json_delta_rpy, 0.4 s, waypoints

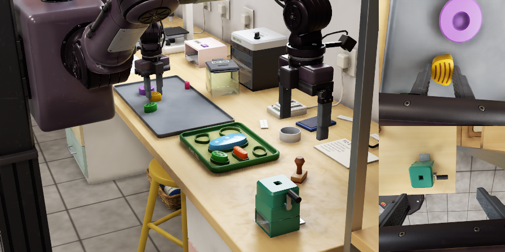R 380 -482 264, 0 0 -100, 0 -100 0, 110. L 425 428 30, 0 0 -100, 98 20 0, 33. Base. Camera -243 -1351 713, 37 84 -39, 91 -42 -4

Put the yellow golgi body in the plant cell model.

{"right": {"position": {"x": -0.1, "y": 0.2, "z": 0.0}, "rotation": {"roll": 0.0, "pitch": -0.1, "yaw": 0.0}}, "left": {"position": {"x": -0.4, "y": -2.8, "z": 28.8}, "rotation": {"roll": -0.1, "pitch": 0.1, "yaw": -0.3}, "grip": 0.20}, "base": {"forward": 0.0, "left": -0.1, "turn_left": 0.0}}
